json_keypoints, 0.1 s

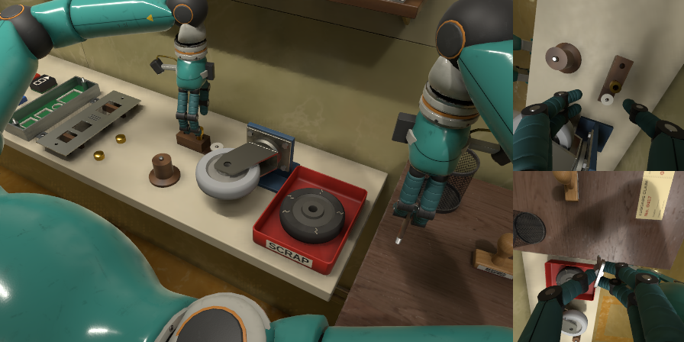R 391 -318 227, 1 1 -100, -98 -21 -1, 2, tips 0 -11 145, 12 12 146, -12 4 145. L 523 138 104, -4 -1 -100, 95 32 -4, 59, tips 0 44 146, 12 -31 147, -12 -33 147. Base. Camera -20 -330 624, 63 37 -69, 52 -86 1
{"right": {"points": [390.0, -319.3, 346.6, 402.1, -316.0, 226.7, 380.5, -320.8, 226.4], "thumb": [0.0, -11.3, 144.9], "index": [11.5, 12.2, 146.1], "middle": [-11.5, 3.8, 145.2]}, "left": {"points": [527.6, 140.1, 223.8, 559.9, 151.1, 102.2, 485.4, 125.8, 105.6], "thumb": [0.0, 44.0, 145.6], "index": [11.5, -31.2, 146.9], "middle": [-11.5, -32.6, 146.9]}, "base": [0.0, 0.0, 0.000]}

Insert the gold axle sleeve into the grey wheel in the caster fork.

{"right": {"points": [390.1, -319.3, 346.7, 401.1, -316.3, 226.9, 381.6, -320.6, 226.6], "thumb": [0.0, 3.4, 138.0], "index": [11.5, -0.4, 140.5], "middle": [-11.5, -6.0, 140.5]}, "left": {"points": [543.9, 154.1, 211.7, 568.6, 161.5, 90.2, 507.4, 142.7, 93.5], "thumb": [0.0, 33.5, 145.6], "index": [11.5, -26.1, 146.8], "middle": [-11.5, -25.2, 146.9]}, "base": [0.2, 0.0, 0.000]}
